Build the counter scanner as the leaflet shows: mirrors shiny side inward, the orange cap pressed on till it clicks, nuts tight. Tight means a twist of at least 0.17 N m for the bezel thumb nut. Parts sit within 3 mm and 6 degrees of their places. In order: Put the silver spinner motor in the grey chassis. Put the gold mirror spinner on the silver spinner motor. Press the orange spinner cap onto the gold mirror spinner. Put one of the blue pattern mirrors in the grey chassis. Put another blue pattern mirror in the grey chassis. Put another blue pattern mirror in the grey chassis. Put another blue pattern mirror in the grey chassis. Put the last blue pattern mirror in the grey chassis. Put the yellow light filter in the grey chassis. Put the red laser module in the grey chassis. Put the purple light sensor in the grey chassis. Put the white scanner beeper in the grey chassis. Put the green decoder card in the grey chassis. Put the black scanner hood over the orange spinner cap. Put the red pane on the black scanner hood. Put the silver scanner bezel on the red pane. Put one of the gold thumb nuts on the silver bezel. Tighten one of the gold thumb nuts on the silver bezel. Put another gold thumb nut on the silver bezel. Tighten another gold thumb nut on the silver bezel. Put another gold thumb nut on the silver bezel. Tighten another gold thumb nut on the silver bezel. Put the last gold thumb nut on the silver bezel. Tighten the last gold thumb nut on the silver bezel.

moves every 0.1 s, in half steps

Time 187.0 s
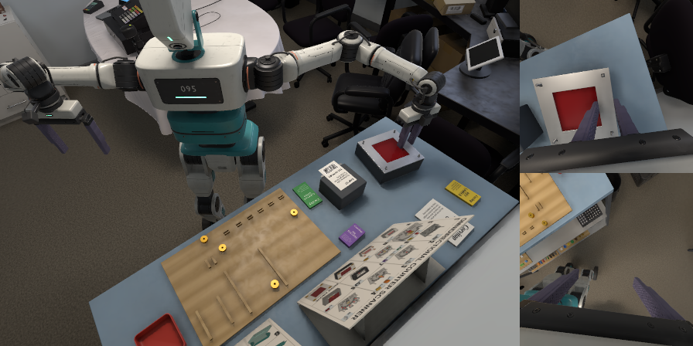C551 R357658407500600500400500510128e306620454 L624714448500600500593500536035e569639499

hold
L500500500500500500515
L500500500500500500509
hold
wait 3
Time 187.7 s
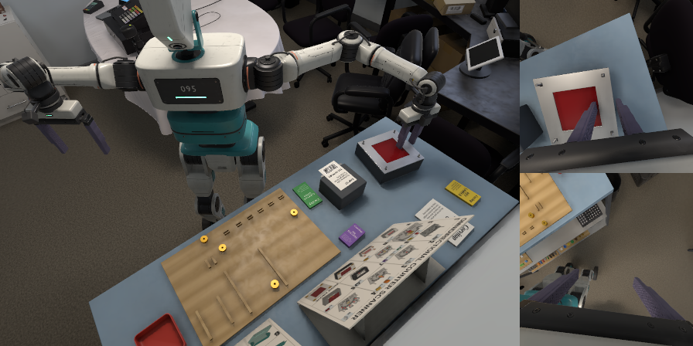C551 R357658407500600500400500510128e306620454 L624714448500600500593500536044e569639499

L497498499
L493482494e499500503
L481468486500496500500e498498505
L451470462500486500500e497496508
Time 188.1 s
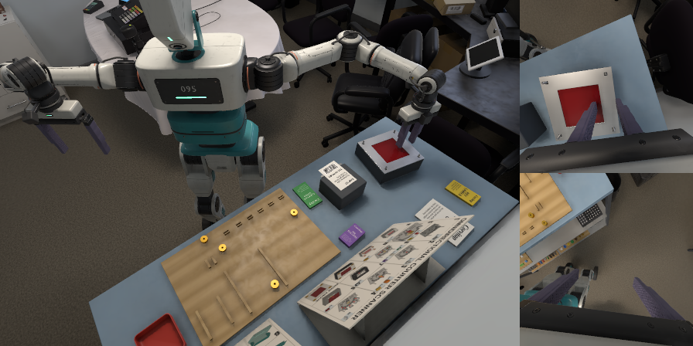C551 R357658407500600500400500510128e307620454 L622711447500600500593500537044e569639499

L419482441500476500500e497498508
L399492432500474500500
L390498431501476502500
L387500433499476503500e506500489
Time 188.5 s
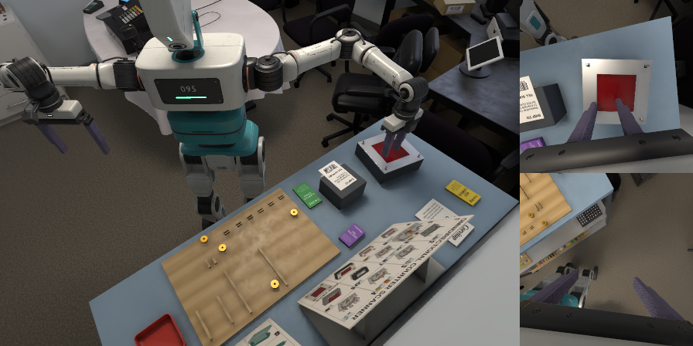C551 R357658407499600500400500510128e307620454 L605708435501600500586499551044e568638500

L384500436499476503500e509504481
L383500439499476503500e512502473
L385500438499476503500e518500460
L385502438501476502500e520502446
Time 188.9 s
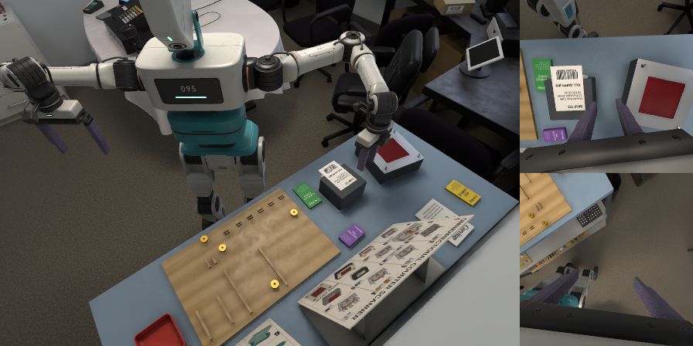C551 R357658407499600500400500510128e307620454 L579708421500600500575500566044e571638494

L383502439501476502500e523502432
L383500439499476503500e523502421
L385498438499476503500e519502407
L385500438498476501500
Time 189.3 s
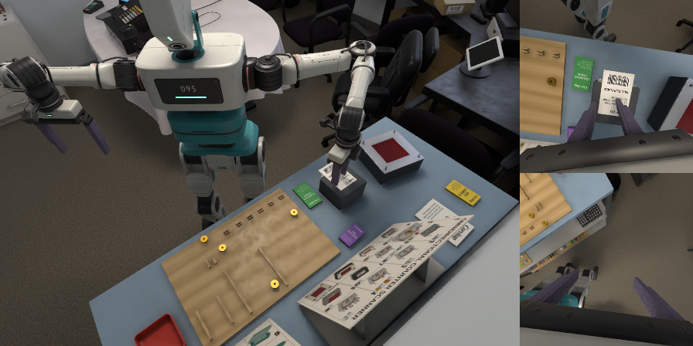C551 R357658407499600500400500510128e307620454 L551708406500600500560500580044e576639476

L385500438500474500500
L385502440501474502500
L388512441499476503500
L402538448499478503500
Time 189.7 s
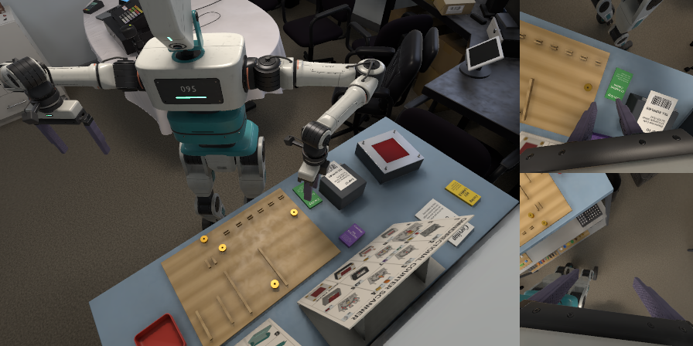C551 R357658407499600500400499510128e307620454 L526709392500600500544499590044e575639449

L422560459499482503500
L455562476
L483550490498498501500
L497528499
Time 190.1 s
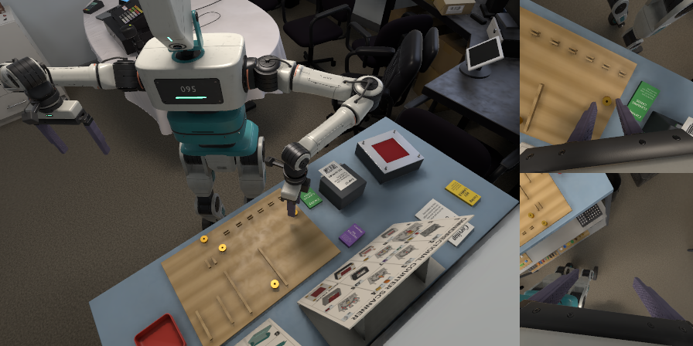C551 R357658407499600500400499510128e307620454 L515721386500600500537500593044e571643435

L501510502
hold
hold
hold
hold
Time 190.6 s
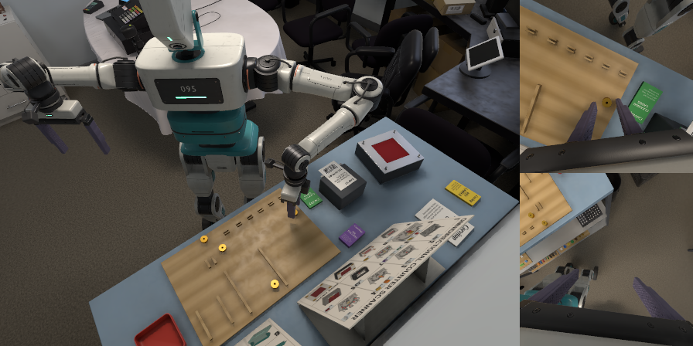C551 R357658407500600500400500510128e307620454 L515723387500600500537500593044e571643435

L500510500500496500490
L501522502500492500500
L501526502500494500500
L500522500
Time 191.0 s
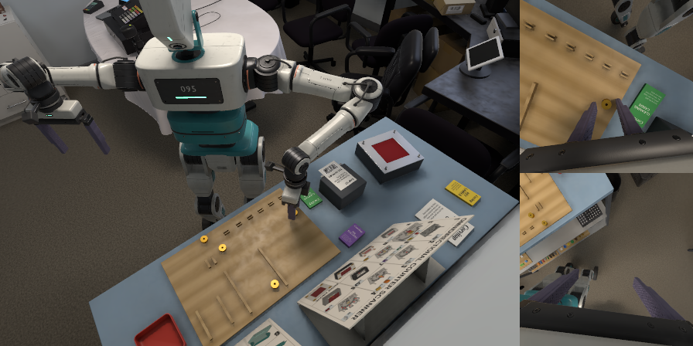C551 R357658407500600500400500510128e307620454 L515726387500600500534500594044e571644435

L500514500
Le498494496
hold
hold
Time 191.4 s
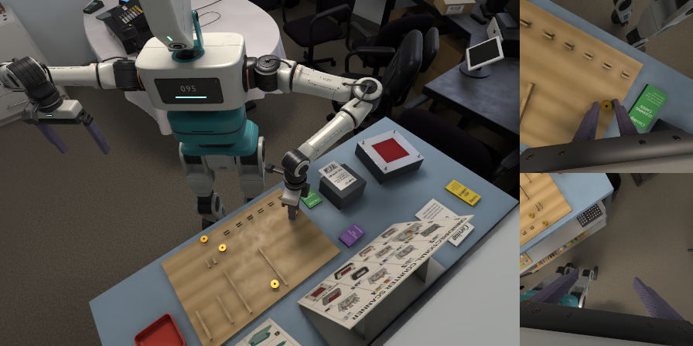C551 R357658407500600500400500510128e306620454 L515728387500600500534500594034e570643435

hold
hold
L500500500500500500477
hold
hold
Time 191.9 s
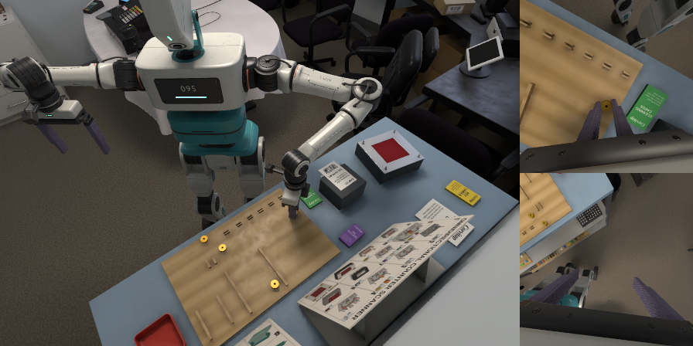C551 R357658407500600500400500510128e306620454 L515728387500600500534500594025e570643435

hold
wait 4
L503488501500496500500
L503470501500490500500
L508444503500476500500
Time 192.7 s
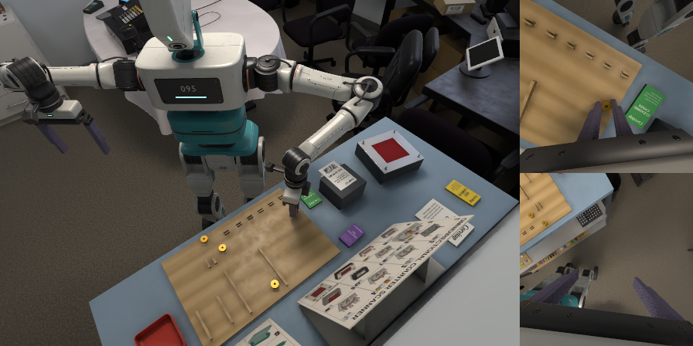C551 R357658407500600500400500510128e306620454 L515725387500600500530500595024e571643436

L518416507502458499500
L544412516502446499500
L575428529502442499500
L601454540500442500500
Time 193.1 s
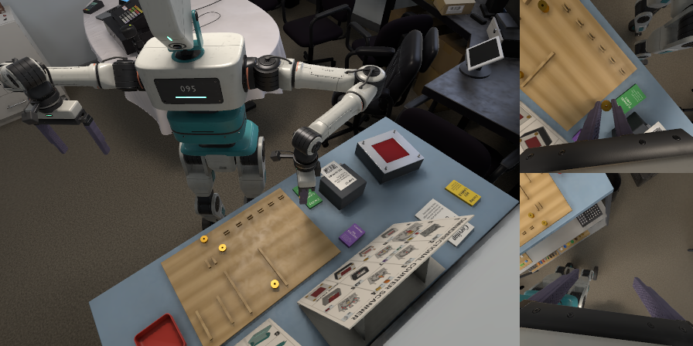C551 R357658407500600500400500510128e306620454 L525708390500600500493500600024e575639447

L615480545500446500500
L620496547502450499500e509500609
L622500548502450499500e500504598
L622500548501450497500e494504589
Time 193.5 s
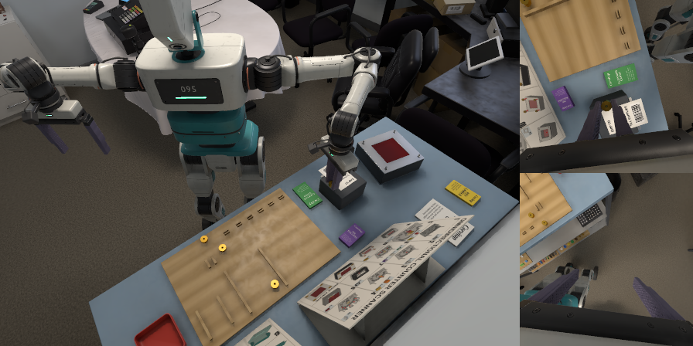C551 R357658407500600500400500510128e307620454 L550705401499600500455500589024e576639472

L622500548501450497500e489502576
L622500546501450497500e490500563
L622500546501450497500e487500551
L616500544499448498500e490500537
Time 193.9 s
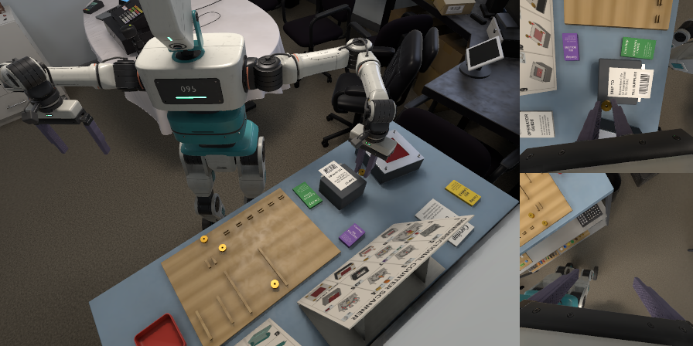C551 R357658407500600500400500510128e307620454 L577705411500600500425500566024e574639486

L607502542499446498500e493500525
L588506532501458497500e498498512
L562510524501480497500e500498504
L536510513e499500503
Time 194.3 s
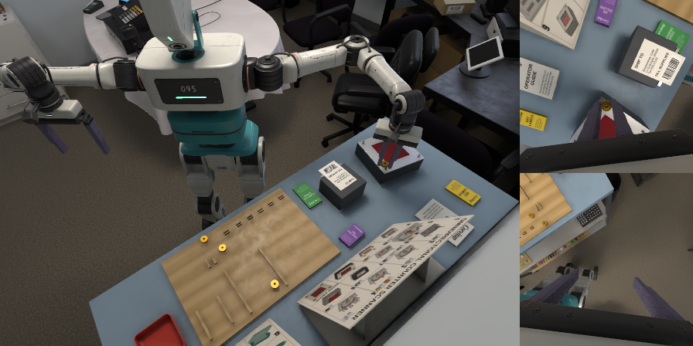C551 R357658407500600500400500510128e307620454 L596706419500600500409500541024e572639490

hold
L502500499500500500500
L499500498
hold
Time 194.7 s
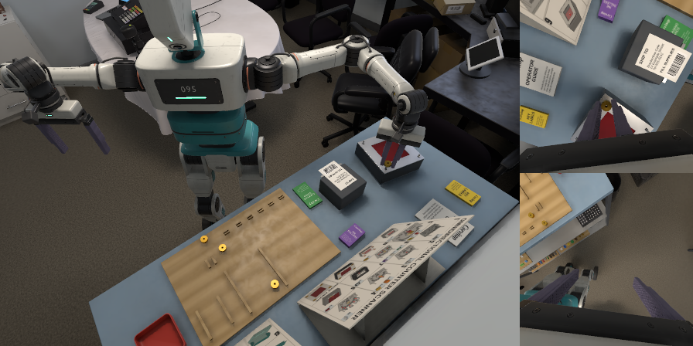C551 R357658407500600500400500510128e307620454 L598707419500600500409500540024e572639490

hold
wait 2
L500504500
L500508500
L500510500
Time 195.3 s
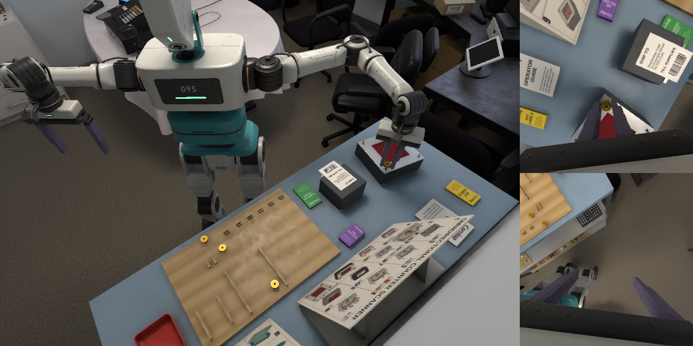C551 R357658407500600500400500510128e307620454 L598708419500600500409500541024e572639490

L500510500
L500510500
L500510500
L500510500
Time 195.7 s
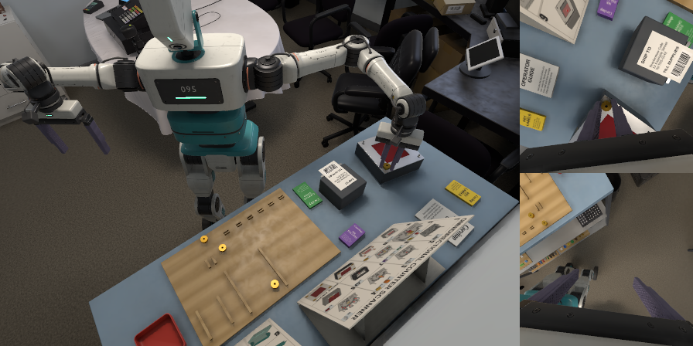C551 R357658407500600500400500510128e307620454 L598711419500600500409500541024e573639490

hold
hold
L500502500500522500500
L500502500500550500500
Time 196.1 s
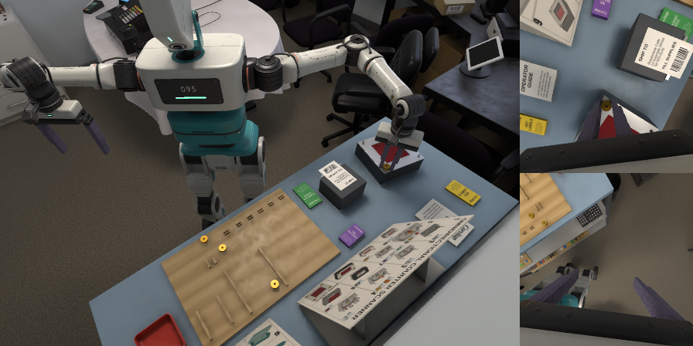C551 R357658407500600500400500510128e307620454 L598711419500600500414500551024e573639490

L500502500500580500500e501502502
L500502500500600500500
L500502500500610500500e501502502
L500502500500612500500
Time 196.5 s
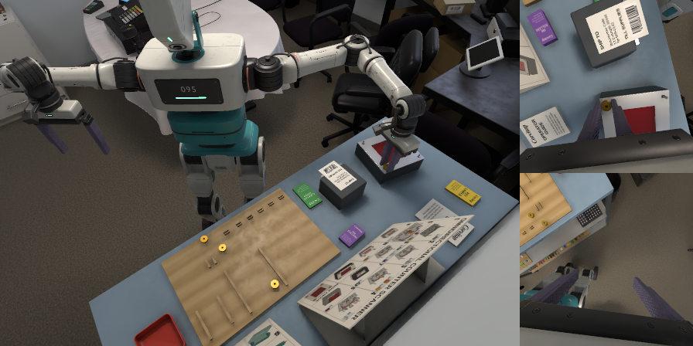C551 R357658407500600500400500510128e307621454 L598711419500600500462500593024e573639490

L500502500500612500500e501502502
L500502500500612500500
L500502500500610500500e503500501
L500502500500610500500
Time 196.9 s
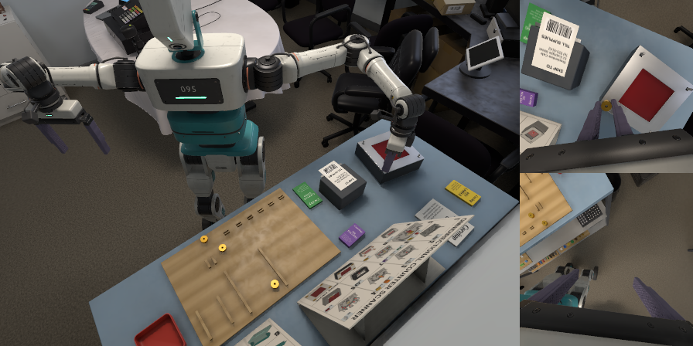C551 R357658407500600500400500510128e307620454 L598711420500600500544500590024e573639490

L500502500500612500500e502502499
L500504500500612500500
L500504500500612500500e502502499
L499504498500612500500
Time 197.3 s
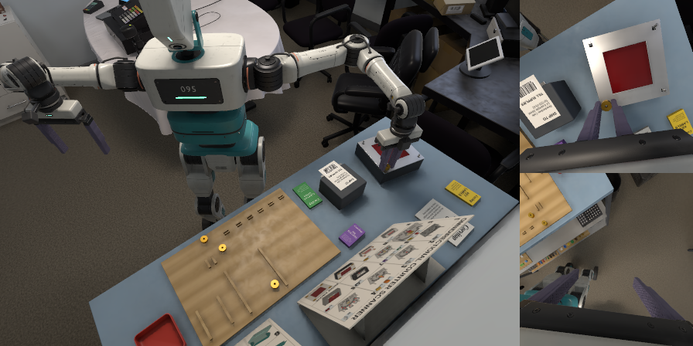C551 R357658407500600500400500510128e307620454 L598711420500600500596500526024e572639490

L499504498500612500500e503500497
L499504498501612502500
L499504498501612502500e503502497
L499504498500612500500
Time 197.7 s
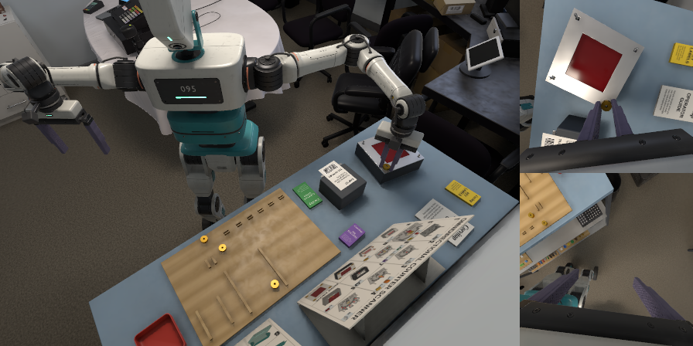C551 R357658407500600500400500510128e307620454 L598711420500600500577500437024e572639490

L499504498500612500500e502502499
L497504499500612500500
L497504499500612500500e502502499
L497504499501612502500
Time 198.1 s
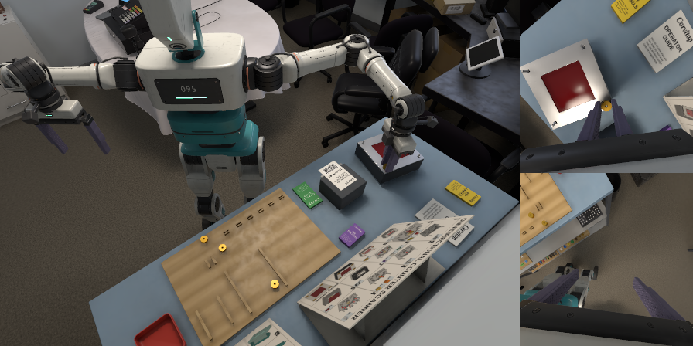C551 R357658407500600500400500510128e307620454 L598711419501600500504500400024e572639490

L497504499501612502500e503502497
L498504501502612499500
L498504501502612499500e502502499
L498504501503604501500
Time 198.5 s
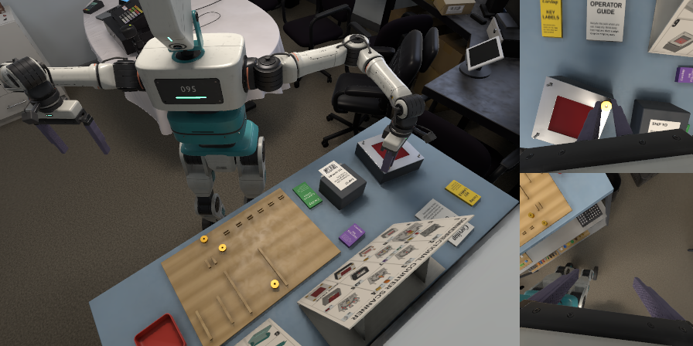C551 R357658407500600500400500510128e307620454 L598711419501600500428500431024e572639490

L498504501501564502500
hold
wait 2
L500500500500500500500
hold
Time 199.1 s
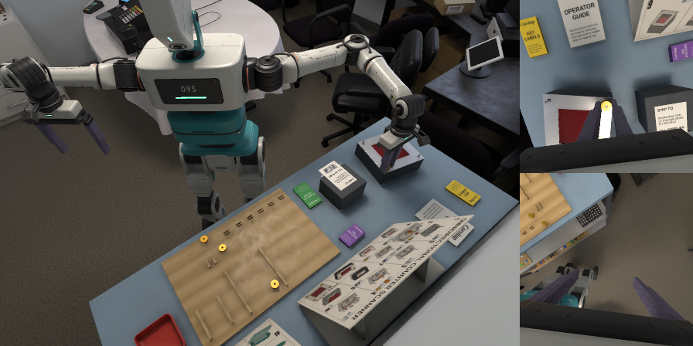C551 R357658407500600500400500510128e307620454 L598711419500600500416500446024e572638490

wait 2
L500502500500498500514
L498504501501492502505
L498504501501472502500
L498504501500448500500
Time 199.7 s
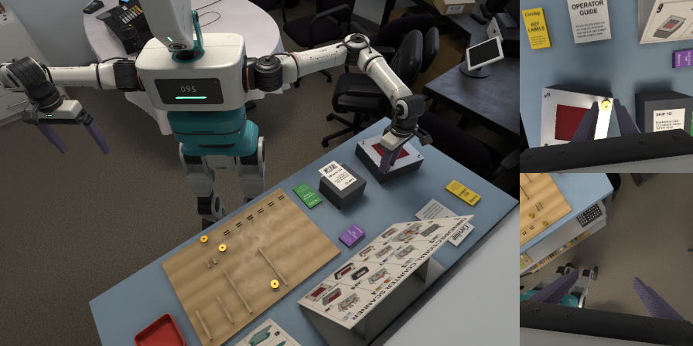C551 R357658407500600500400500510128e307620454 L598712419500600500425500434029e572638490

L500502500500418500500e501504502
L500498500500394500500
L500498500500386500500
L500498500500384500500e501502502
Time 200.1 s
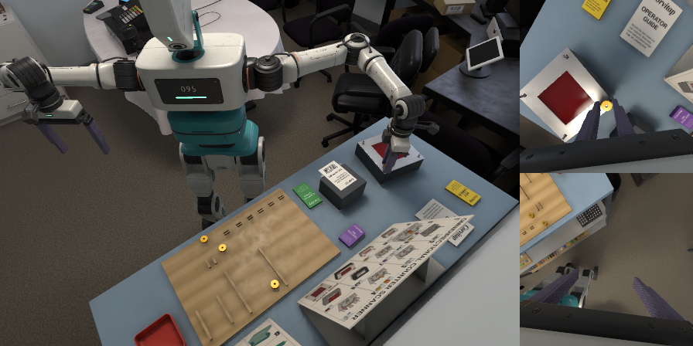C551 R357658407500600500400500510128e307620454 L598712420500600500494500400029e573638490

L500498500500384500500
L500500500500384500500
L500500500500382500500e501504502
L500498500499382498500
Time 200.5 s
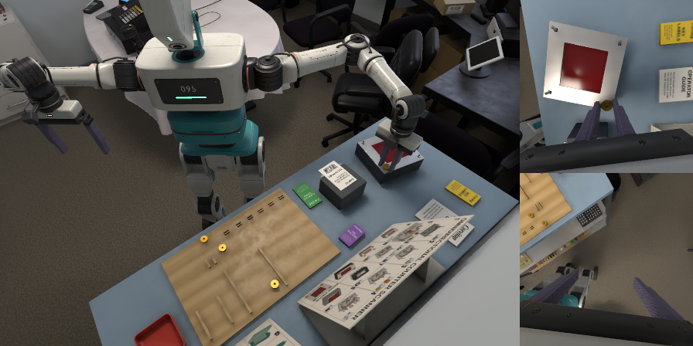C551 R357658407500600500400500510128e307620454 L598711419500600500574500432029e573638490

L500498500500384500500
L500500500500384500500e501502502
L502500499499384498500
L500500500500384500500
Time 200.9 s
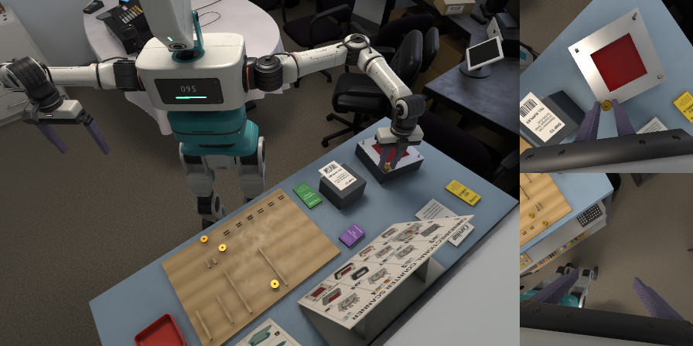C551 R357658407500600500400500510128e307620454 L598711420500600501599500514029e573638490

L500500500500384500500e500498500
L499500498499384498500
L500500500499384498500e500506504
L500500500500382500500
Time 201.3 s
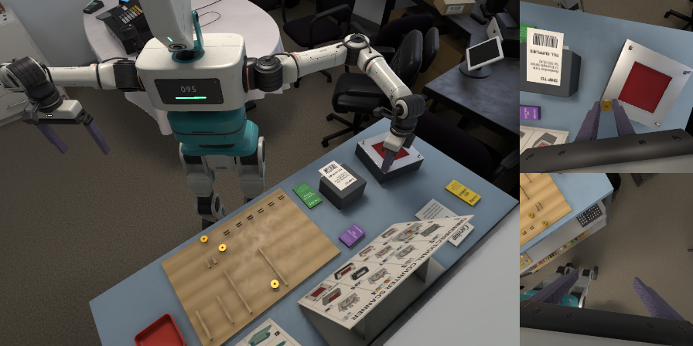C551 R357658407500600500400500510128e307620454 L598711419500600500552500585029e572638490

L500500500498382501500
L500500500500384500500e500498500
L500500500500384500500
L500500500500384500500e501506502
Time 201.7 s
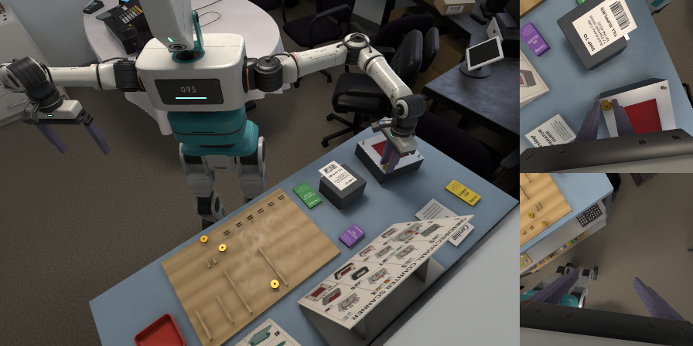C551 R357658407500600500400500510128e307621454 L598711419500600500467500594029e572638490

L500500500500384500500
L500502500500392500500
L500500500500432500500
L500500500500476500500
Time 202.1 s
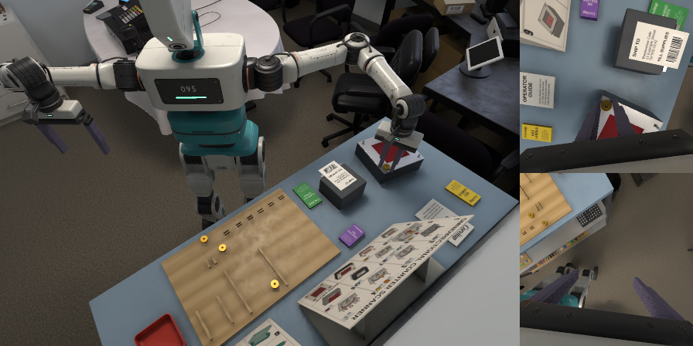C551 R357658407500600500400500510128e307620454 L598711419500600500418500558029e572637490

hold
hold
L500500500500500500487
hold
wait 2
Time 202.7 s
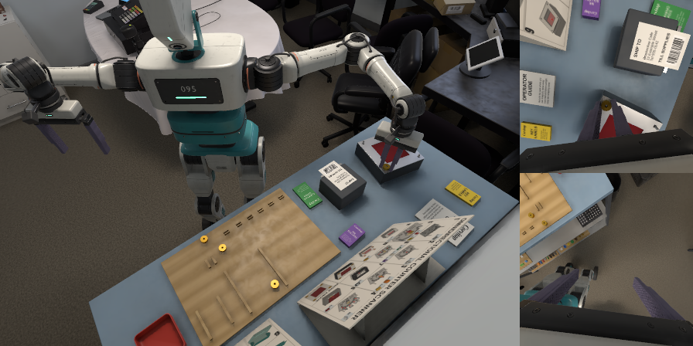C551 R357658407500600500400500510128e307620454 L598711419500600500417500556023e572637490

hold
hold
L500500500500504500492
L500500500500526500500e501510502
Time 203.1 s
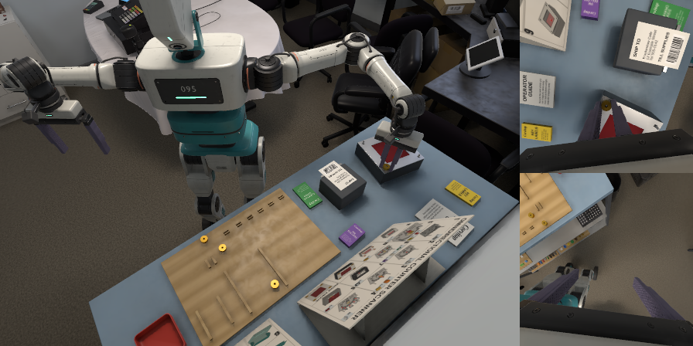C551 R357658407500600500400500510128e307620454 L598711419500600500419500559022e572637490

L500500500502552499500
L500500500502580499500
L500500500500604500500e500498500
L500500500501616502500
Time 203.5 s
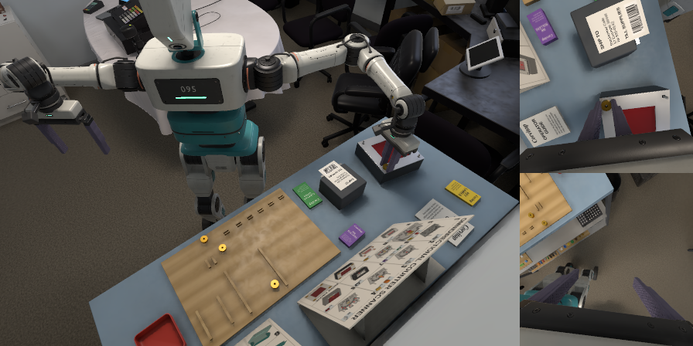C551 R357658407500600500400500510128e307620454 L598711419500600500473500596022e572638490

L500500500500618500500e501504502
L500500500500616500500
L500500500500616500500e500502500
L500500500500618500500
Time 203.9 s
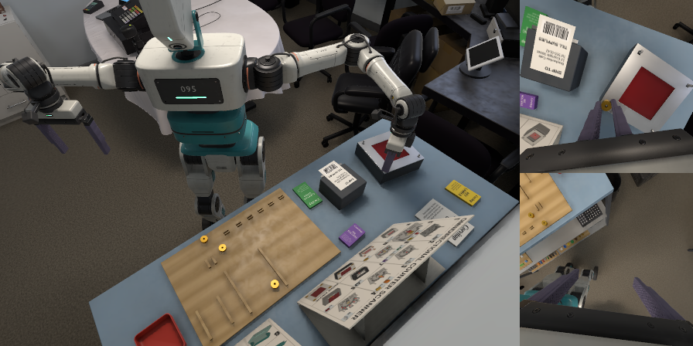C551 R357658407500600500400500510128e307620454 L598711419500600500557500582022e572638490

L500500500500618500500e501504502
L500500500500618500500
L500500500500618500500
L500500500500616500500e500498500
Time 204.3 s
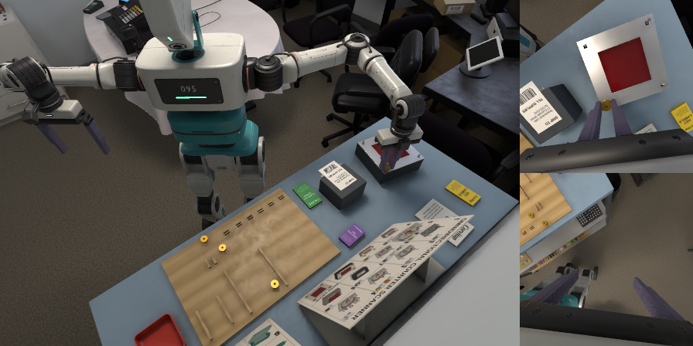C551 R357658407500600500400500510128e307620454 L598711419500600500598500518022e572638490

L500500500500616500500
L500500500500618500500e501506502
L500500500500618500500
L500500500500618500500
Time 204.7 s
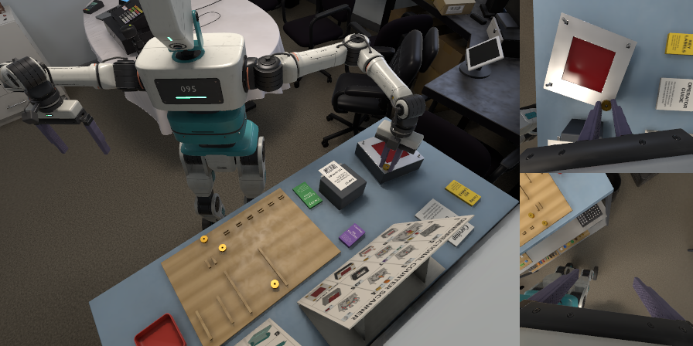C551 R357658407500600500400500510128e307620454 L598711419500600500568500427022e572638490

L500500500502618499500e501504502
L500500500502616499500
L500500500500616500500
L500500500500618500500e501502502
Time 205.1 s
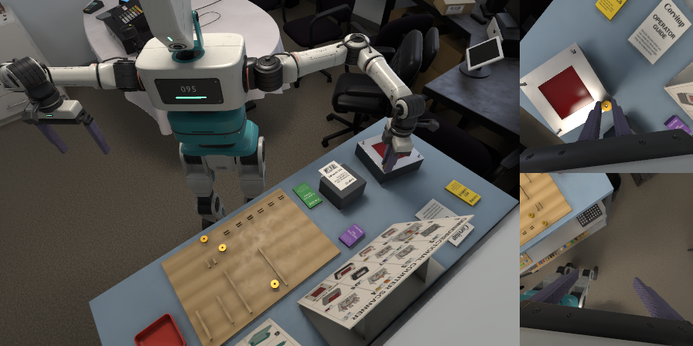C551 R357658407500600500400500510128e307620454 L598711419500600500486500401022e572638490

L500500500500618500500
L500500500500616500500
L500500500502608499500e500498500
L500500500500568500500
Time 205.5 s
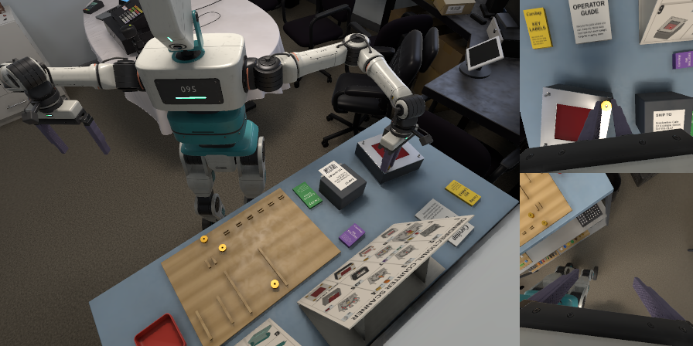C551 R357658407500600500400500510128e307620454 L598711419500600500419500442022e572638490

L500500500500524500500
hold
hold
L500500500500498500514
L500500500500492500507
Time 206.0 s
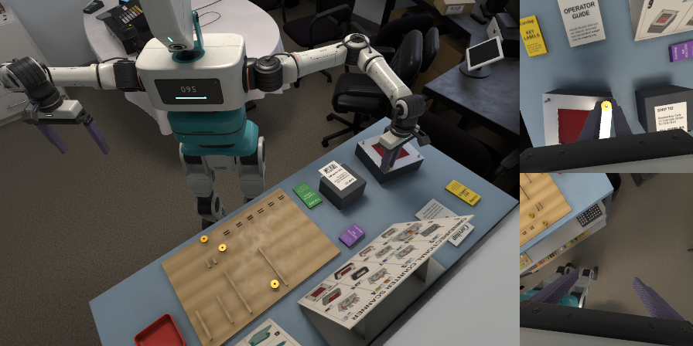C551 R357658407500600500400500510128e307620454 L598711419500600500417500445022e572638490

L500500500500472500500
L500500500500450500500
L500500500500420500500e501506502
L500500500500396500500
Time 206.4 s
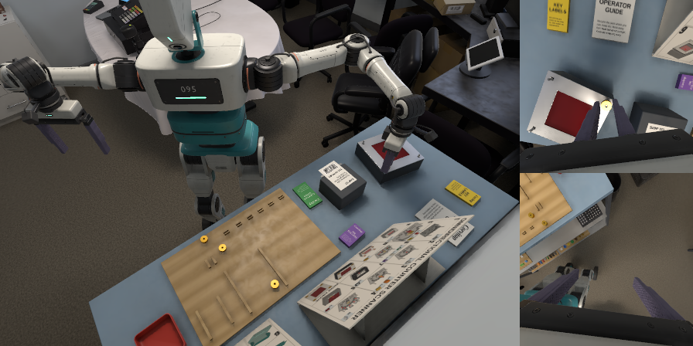C551 R357658407500600500400500510128e307620454 L598711419500600500451500413029e572638490

L500500500500386500500
L500500500500384500500e502504499
L500500500500384500500
L500500500500386500500
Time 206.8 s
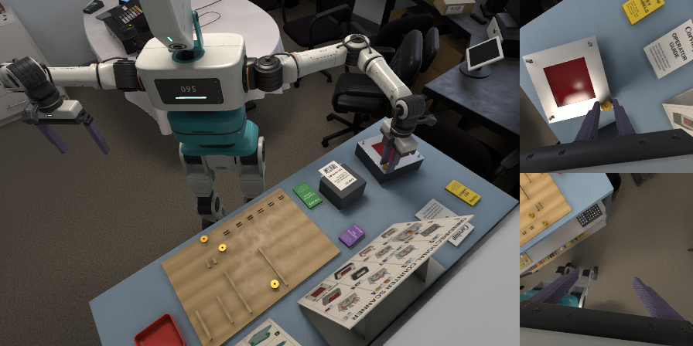C551 R357658407500600500400500510128e307620454 L598711419500600500526500403029e573638490

L500500500500386500500e501502502
L500500500500384500500
L500500500500384500500
L498500501499384498500e500502504
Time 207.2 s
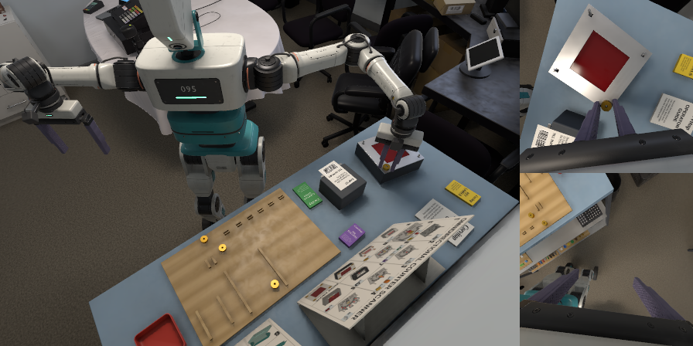C551 R357658407500600500400500510128e307620454 L598711420500600501595500468029e573638489

L499500498499384498500
L500500500498384501500
L500500500498386501500e500502504
L500500500500386500500
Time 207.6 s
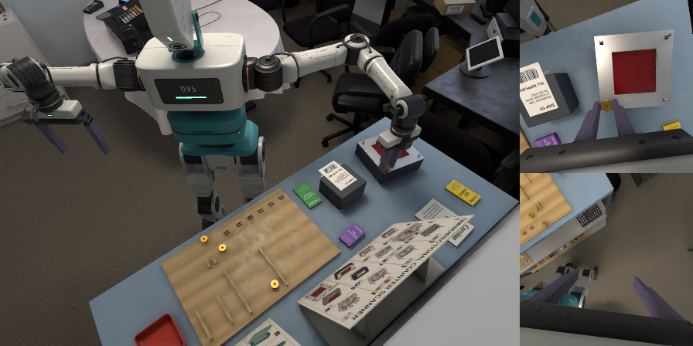C551 R357658407500600500400500510128e307620454 L598711419500600500586500552029e572638490

L500500500500384500500e500502500
L500500500500384500500
L500500500500384500500e500498500
L500500500500384500500
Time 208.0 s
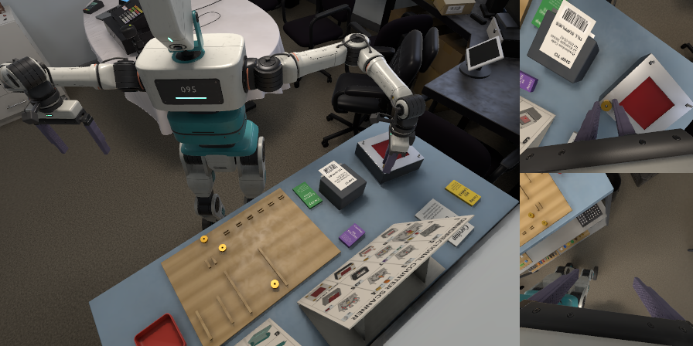C551 R357658407500600500400500510128e307621454 L598711419500600500525500597029e572638490

L500500500502384499500e501504502
L500500500502386499500
L500500500500386500500
L500500500500384500500e501504502
